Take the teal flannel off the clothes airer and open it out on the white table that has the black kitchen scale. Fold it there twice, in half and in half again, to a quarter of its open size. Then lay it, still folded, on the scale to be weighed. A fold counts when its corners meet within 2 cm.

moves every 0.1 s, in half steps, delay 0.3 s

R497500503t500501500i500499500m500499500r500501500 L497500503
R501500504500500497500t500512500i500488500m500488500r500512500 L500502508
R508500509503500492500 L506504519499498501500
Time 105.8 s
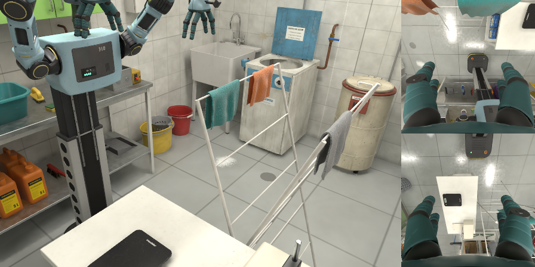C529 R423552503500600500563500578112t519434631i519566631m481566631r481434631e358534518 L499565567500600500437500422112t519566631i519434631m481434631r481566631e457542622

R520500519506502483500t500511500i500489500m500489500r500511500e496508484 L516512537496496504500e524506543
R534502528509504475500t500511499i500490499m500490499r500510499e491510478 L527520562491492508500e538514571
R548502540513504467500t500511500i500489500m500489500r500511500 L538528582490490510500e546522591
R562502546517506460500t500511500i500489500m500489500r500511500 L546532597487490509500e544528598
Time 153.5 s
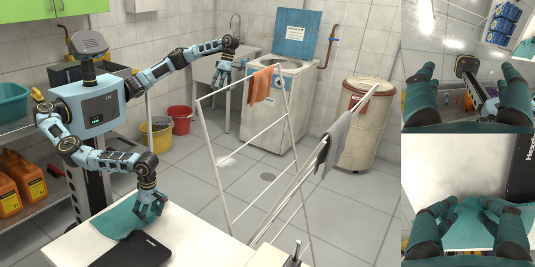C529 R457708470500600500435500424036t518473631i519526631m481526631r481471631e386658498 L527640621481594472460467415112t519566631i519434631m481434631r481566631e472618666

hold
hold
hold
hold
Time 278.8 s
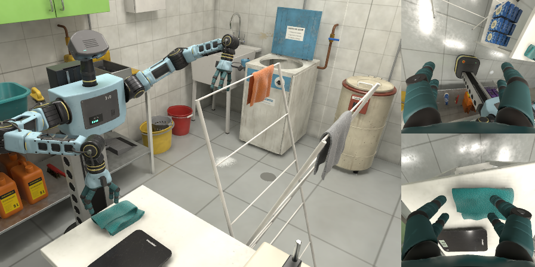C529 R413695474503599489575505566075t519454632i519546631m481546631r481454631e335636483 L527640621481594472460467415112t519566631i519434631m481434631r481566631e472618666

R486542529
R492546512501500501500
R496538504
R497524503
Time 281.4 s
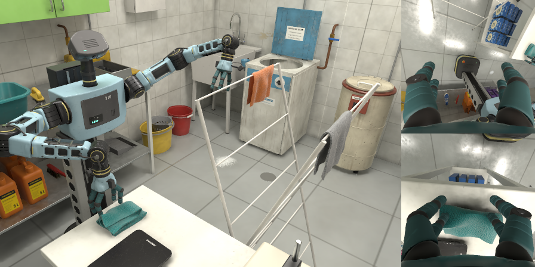C529 R417705479504599491556505583075t519454632i519546631m481546631r481454631e339638482 L527640621481594472460467415112t519566631i519434631m481434631r481566631e472618666

R496486501
R493474504
R490464504501500499500t500504500i500495500m500495500r500506500
R486460499504502496500t500510500i500489500m500488500r500512500
R482464489510506490500t500510500i500489500r500512500
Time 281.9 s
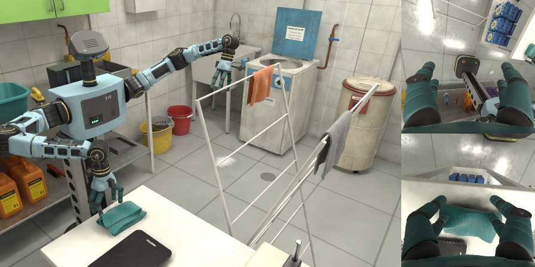C529 R417704479504599491555505583076t519454632i519546631m481546631r481454631e338638482 L527640621481594472460467415112t519566631i519434631m481434631r481566631e472618666

R478470474516512482500t500511500i500489500m500489500r500512500
R475476458522516477500t500511500i500488500m500488500r500512500
R472480449528520471500t500512500i500488500m500488500r500512500
R471480445529522470500m500492500r500507500
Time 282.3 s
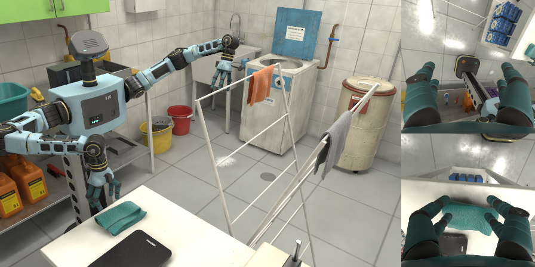C529 R415698479506600493556502583060t519462632i519539631m481538631r481463631e335638482 L527640621481594472460467415112t519566631i519434631m481434631r481566631e472618666

R471482445531522469500t500508498i500489498m500490498r500511498
R471484445528522469500t500504500i500495500m500495500r500504500
R477492448528522469500t500508498i500488497m500488497r500511497
R481498450527520470500t499500500i500499500m500500501r500500501
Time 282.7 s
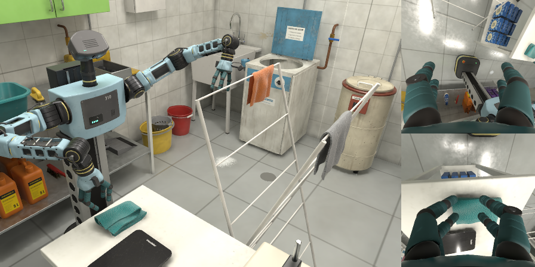C529 R412694472521598506564482575035t519475632i519526632m481526631r481475631e325641484 L527640621481594472460467415112t519566631i519434631m481434631r481566631e472618666

R486506450527520470500t500499500i500501500
R491512449528522469500t500497501i500504501m500504501r500496501
R493518449528522469500
R495520447530522467500
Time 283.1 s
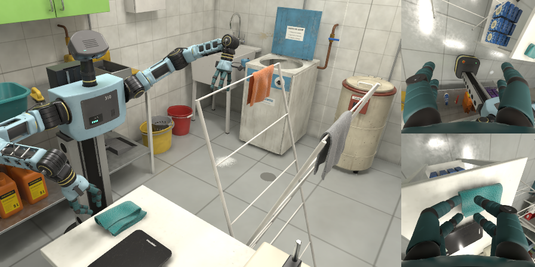C529 R408692463539590518567459562019t519482630i519517630m481517630r481483630e317645486 L527640621481594472460467415112t519566631i519434631m481434631r481566631e472618666

R495520447528522469500
R493520449528524469500
R496522455528522471500
R497524462525520474500e514512492
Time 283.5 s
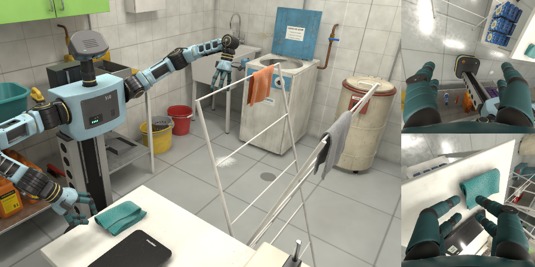C529 R408695455557578526564438546025t519479631i519521631m481521631r481479631e315647487 L527640621481594472460467415112t519566631i519434631m481434631r481566631e472618666

R500528476518514481500e516508494
R500530489
R503532500503504494500
R503530506
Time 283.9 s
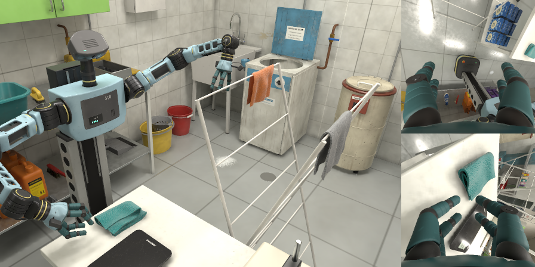C529 R408698447572562530557422526026t519479631i519521631m481521631r481479631e317650486 L527640621481594472460467415112t519566631i519434631m481434631r481566631e472618666

R504522507
hold
R500504503
hold
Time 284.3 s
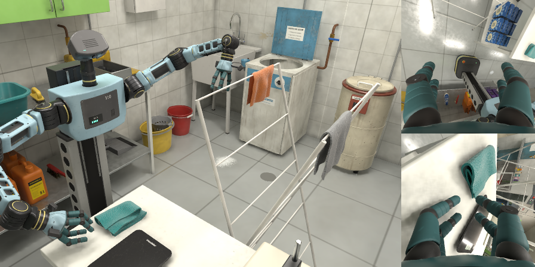C529 R408704445576557530553418521026t519479631i519521631m481521631r481479631e319651485 L527640621481594472460467415112t519566631i519434631m481434631r481566631e472618666

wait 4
R500498503
hold
hold
hold
R508500509498502504500
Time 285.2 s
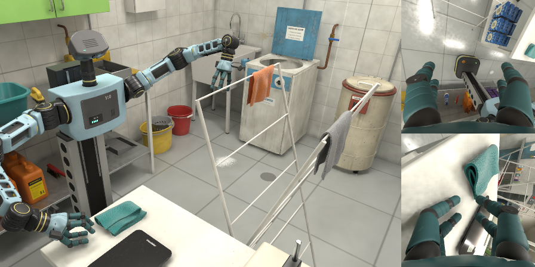C529 R409705446576557530553418521026t519479631i519521631m481521631r481479631e319651485 L527640621481594472460467415112t519566631i519434631m481434631r481566631e472618666

R521502516497506511500
R534502525494508520500
R544502533491510525500
R546502531491508522500
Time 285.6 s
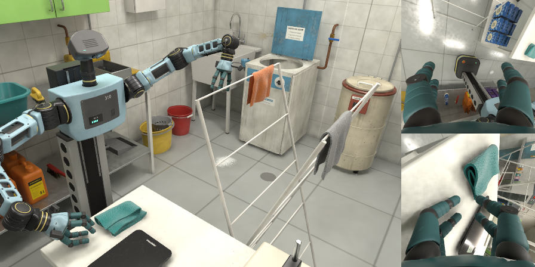C529 R409705446576558529554419521026t519479631i519521631m481521631r481479631e319651485 L527640621481594472460467415112t519566631i519434631m481434631r481566631e472618666

R541504527492508515500
R535504520497504508500
R529502514
R522500507
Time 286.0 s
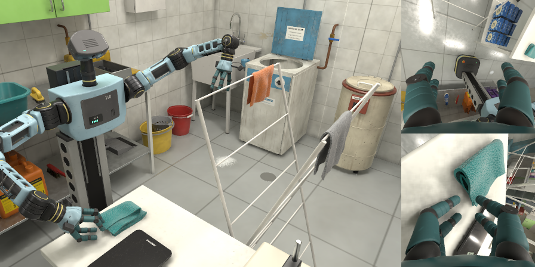C529 R416706451569569523565427521026t519479631i519521631m481521631r481479631e320650485 L527640621481594472460467415112t519566631i519434631m481434631r481566631e472618666

R520500501
R517500495
R516500494e523494495 Le502500496
R512500495
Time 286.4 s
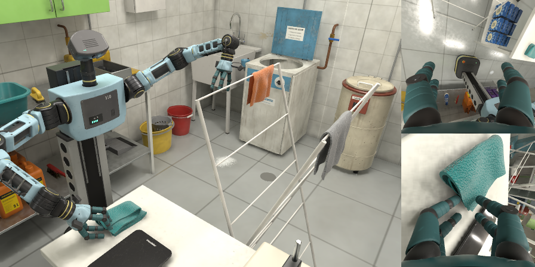C529 R422707453568571521567429521026t519479631i519521631m481521631r481479631e323649484 L527640621481594472460467415112t519566631i519434631m481434631r481566631e472618666

hold
R501498499
hold
hold
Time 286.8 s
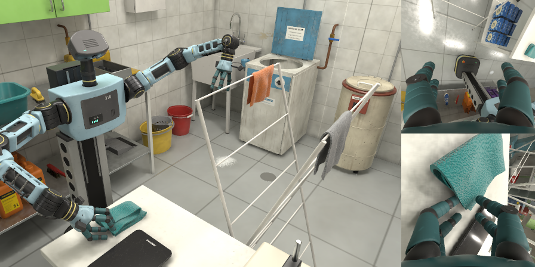C529 R424707451568571521567429521026t519479631i519521631m481521631r481479631e326649483 L527640621481594472460467415112t519566631i519434631m481434631r481566631e472618666

hold
R497500503t500503500i500498500m500498500r500502500
R496500501t500505500i500496500m500495500r500504500
R493502501t500505500i500496500r500504500
R493502501t500505500i500496500m500495500r500504500
R492502500t500505500i500496500m500495500r500504500
R493502498t500505500i500496500m500495500r500504500
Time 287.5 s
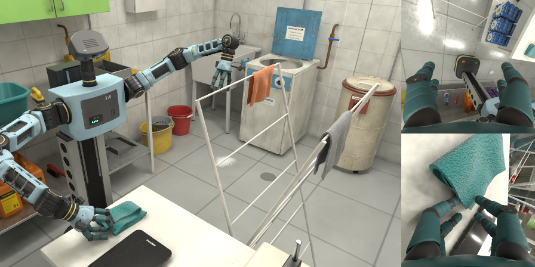C529 R424707451568571521567429521019t519483631i519518631m481517631r481482631e326648483 L527640621481594472460467415112t519566631i519434631m481434631r481566631e472618666

R493504498t500505500i500496500m500495500r500504500
R494504500t500506500i500496500m500495500r500504500
R493504501t500506500i500495500m500495500r500504500
Rt500506499i500495500m500495500r500504500
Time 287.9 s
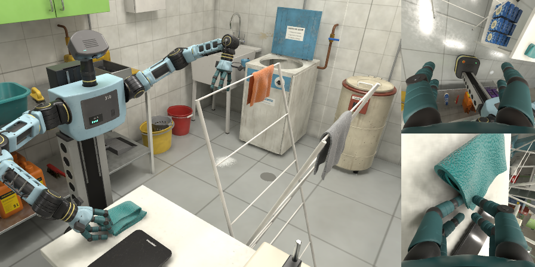C529 R423708451568571521567429521010t519488631i519514631m481513631r481486631e326649483 L527640621481594472460467415112t519566631i519434631m481434631r481566631e472618666

Rt500507499i500494499m500495500r500504500
R497498500t500507499i500495499m500495500r500504500
Rt500502499i500497499m500495500r500504500
Rm500494500r500499500
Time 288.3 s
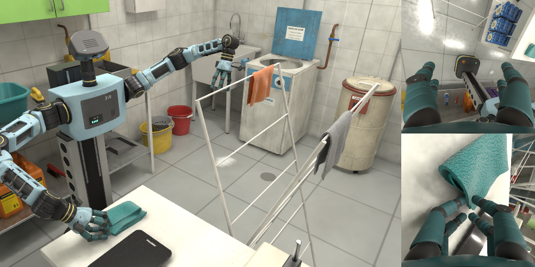C529 R422708451568570521567429521005t519493632i519514632m481507631r481490631e325649483 L527640621481594472460467415112t519566631i519434631m481434631r481566631e472618666

Rt500507497i500490496m500494497r500505498
Rt500511496i500485494m500490494r500511495
Rt500513494i500482492m500488492r500515493
hold
Rt500511495
R499496501
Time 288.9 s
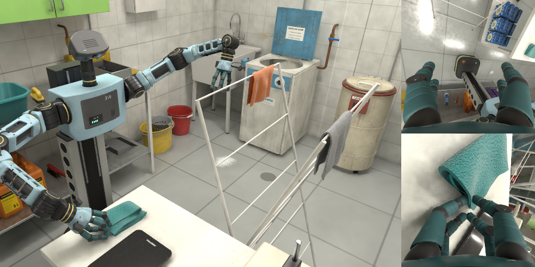C529 R422708451568570521567429521002t519495632i519514632m481503631r481492631e325649483 L527640621481594472460467415112t519566631i519434631m481434631r481566631e472618666

R499490501
R499484501
R499482501
R499484501
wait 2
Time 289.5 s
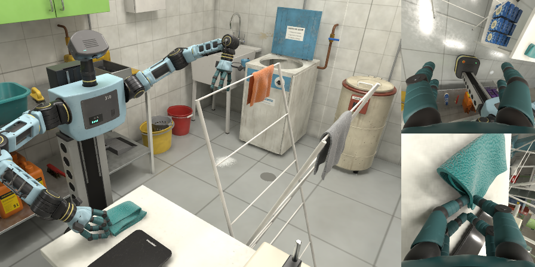C529 R422707451568571521567429521002t519495632i519514632m481503631r481492631e325649483 L527640621481594472460467415112t519566631i519434631m481434631r481566631e472618666

hold
hold
Rt500508496i500485494m500491495r500510495
Rt500499498i500492496m500500498r500502498
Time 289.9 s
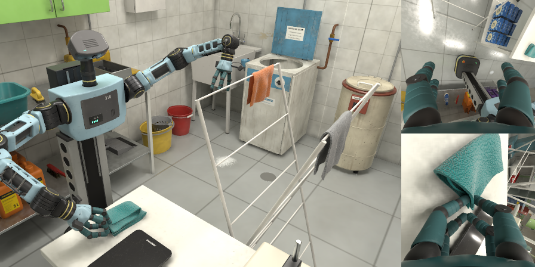C529 R422705451568571521567429521002t519496632i519514632m481504631r481492631e325648483 L527640621481594472460467415112t519566631i519434631m481434631r481566631e472618666

Rt500492499i500499498m500509500r500495500
Rt500491500i500501499m500510501r500493501
Rt500492500r500494501
Rt500495500
Rt500499500m500502500
hold
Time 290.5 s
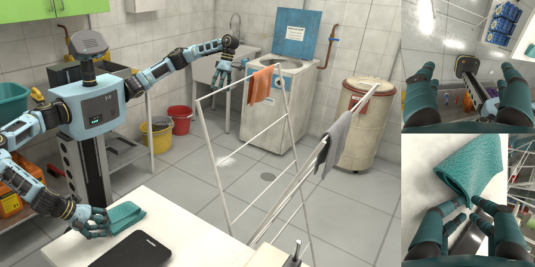C529 R422705451568571521567429521010t519487631i519514631m481511631r481488631e325648483 L527640621481594472460467415112t519566631i519434631m481434631r481566631e472618666

R497500500
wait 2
R499500501
hold
R499500501
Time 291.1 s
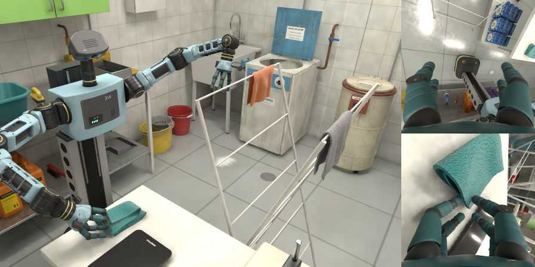C529 R422705451568571521567429521013t519485631i519514631m481514631r481486631e325648483 L527640621481594472460467415112t519566631i519434631m481434631r481566631e472618666

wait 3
R499496501
R497494500t500502500i500499500m500499500r500501500
R497492500t500504499i500494498m500494498r500506498
R496492498t500507497i500489496m500489496r500511496
Rt500508497i500487495m500487495r500514495
Ri500490496m500490496
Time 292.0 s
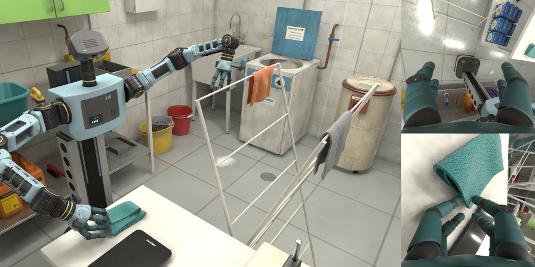C529 R422705451568571521567429521012t519486631i519514631m481514631r481486631e325648483 L527640621481594472460467415112t519566631i519434631m481434631r481566631e472618666

Rt500505498
Rt500505498i500491496m500493497r500507497
hold
R499498501
hold
R499496501
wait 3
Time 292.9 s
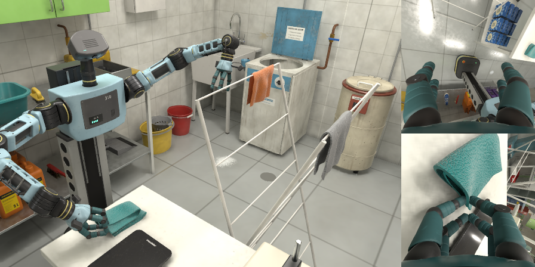C529 R422704450568571521567429521001t519491629i519508629m481506629r481494629e325648483 L527640621481594472460467415112t519566631i519434631m481434631r481566631e472618666

R501500499
R504500496
R507498493
R509498492
R509498492
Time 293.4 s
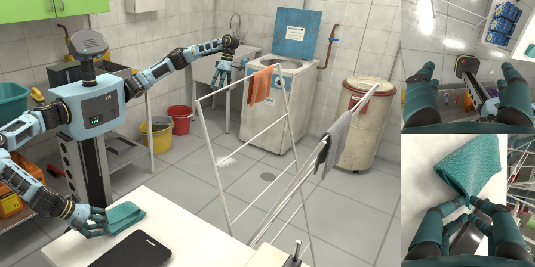C529 R422704450568571521567429521001t519491629i519508629m481506629r481494629e325648483 L527640621481594472460467415112t519566631i519434631m481434631r481566631e472618666

R509498495
R506498495
hold
R500500500
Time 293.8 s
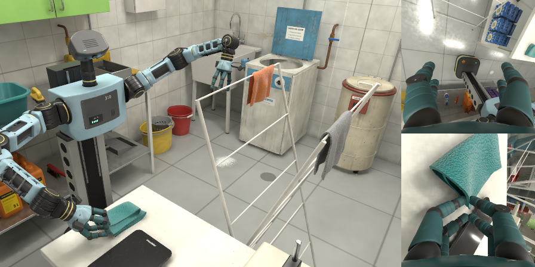C529 R424704449568571522567429521001t519491629i519508629m481506629r481494629e327648483 L527640621481594472460467415112t519566631i519434631m481434631r481566631e472618666

hold
hold
hold
R499498501
R499496501t500503499i500495498m500496499r500503498
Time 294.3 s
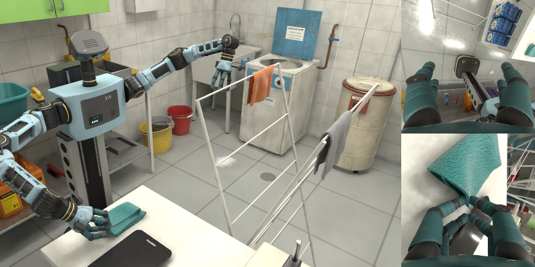C529 R424704448568571521567429521001t518491629i519508629m481506629r481494629e328648483 L527640621481594472460467415112t519566631i519434631m481434631r481566631e472618666

R496494501t500498501i500501500m500503501r500497501
Rt500495502i500506502m500508502r500492502
R496494501t500495502i500506502r500492502
R497494500t500496501i500506502
Ri500503501m500503501
R496496498i500501500
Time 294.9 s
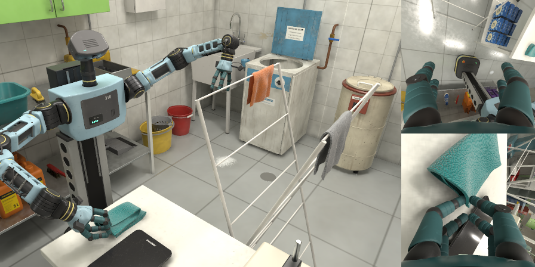C529 R424704448568571521567429521005t518489630i519510630m481509630r481491630e328648483 L527640621481594472460467415112t519566631i519434631m481434631r481566631e472618666

R494496500
hold
Rt500501500
hold
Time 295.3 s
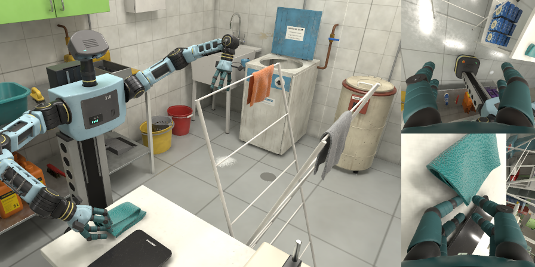C529 R424703448568571521567429521014t518485631i519515631m481514631r481486631e328648483 L527640621481594472460467415112t519566631i519434631m481434631r481566631e472618666

hold
Rt500503499i500496499m500497499r500503499
R499500501t500506498i500491497m500492497r500508497
R499502501t500505500i500495500m500495500r500504500
Rt500504501i500497501r500503501
R499502501t500503501i500498502m500498502r500501502
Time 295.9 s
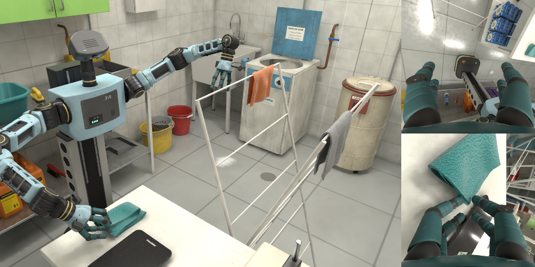C529 R423703448568571521567429521010t518487631i519513631m481513631r481487631e327648483 L527640621481594472460467415112t519566631i519434631m481434631r481566631e472618666

Rt500505500i500496500m500497501r500503501
Rt500506499i500494499m500495500r500504500
R499500501t500507499i500493499m500495500r500505500
R501500499t500503499i500497499m500494500r500505500
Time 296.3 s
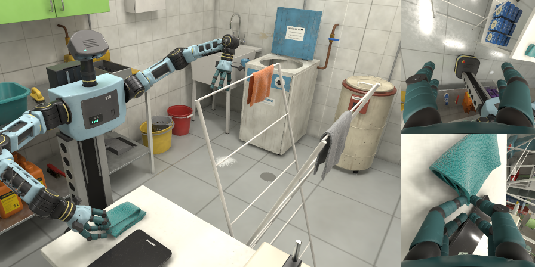C529 R423704447568571521567429521002t518491632i519509632m481509631r481491631e327648483 L527640621481594472460467415112t519566631i519434631m481434631r481566631e472618666

R507502496t500502499m500494500r500506500
R510502493t500504498i500495498m500497499r500504499
R513502493t500508497i500489496m500492496r500508496
R513500493t500511495i500484493m500487492r500513492
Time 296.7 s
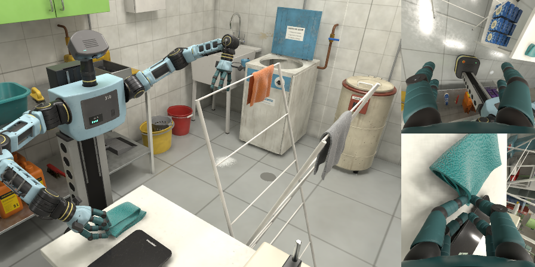C529 R424704447568571521567429521001t519493632i519510633m481506633r481493633e328648483 L527640621481594472460467415112t519566631i519434631m481434631r481566631e472618666

R510500493t500512494i500482491m500484491r500515491
R507500496i500483492r500515492
hold
Rt500511495
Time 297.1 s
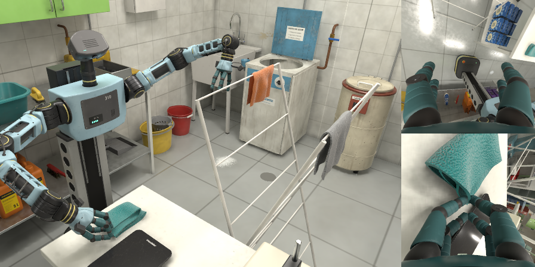C529 R426704446568571522567429521000t519494632i519508632m481505632r481494632e330649482 L527640621481594472460467415112t519566631i519434631m481434631r481566631e472618666

R499498501
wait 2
R501500499
R504502496
R507502496
R509502495
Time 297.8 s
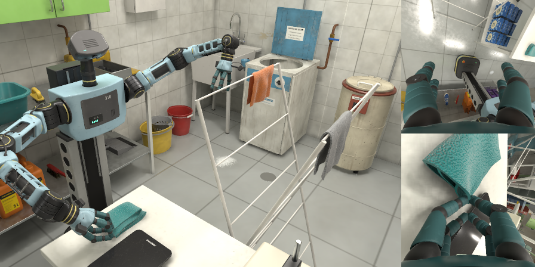C529 R427704445568571521567429521000t519494632i519508632m481505632r481494631e332649482 L527640621481594472460467415112t519566631i519434631m481434631r481566631e472618666

R507502493
R507502493
hold
hold
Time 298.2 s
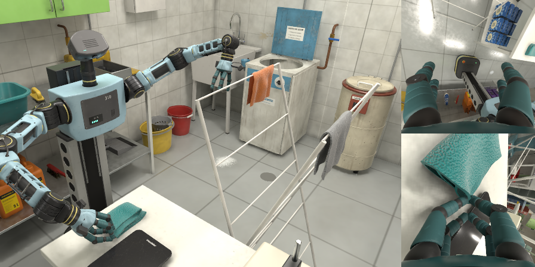C529 R428705445568571521567429521000t519494632i519508632m481505632r481494631e334649482 L527640621481594472460467415112t519566631i519434631m481434631r481566631e472618666

hold
hold
R499492501e501492499
R499488501e504492502
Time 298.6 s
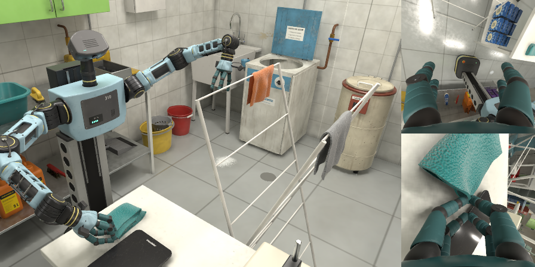C529 R429705444568571521567429521000t519494632i519508632m481505632r481494631e336650481 L527640621481594472460467415112t519566631i519434631m481434631r481566631e472618666

R506488497e513492502
R513492493
R514496495
hold
hold
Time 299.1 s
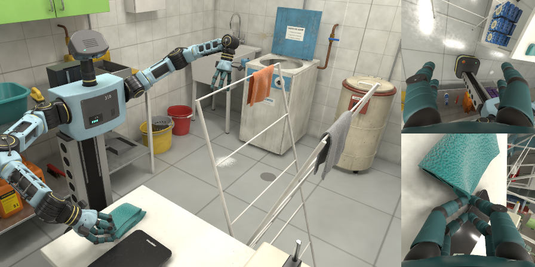C529 R429704443568571521567429521000t519494632i519508632m481505632r481494631e336648481 L527640621481594472460467415112t519566631i519434631m481434631r481566631e472618666

hold
hold
hold
R500500500
